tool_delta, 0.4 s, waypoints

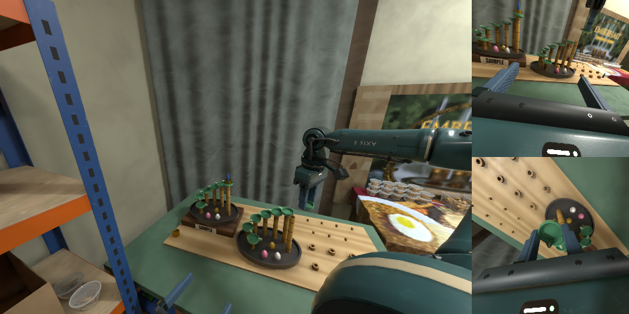R 228 294 436, 0 100 0, -80 0 -60, 42. L -70 419 251, 54 -7 84, 84 0 -54, 110. Base. Head -38 18. Camera 530, 0 31 95, 100 0 0

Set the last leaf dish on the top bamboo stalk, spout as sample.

R475525505500500528498
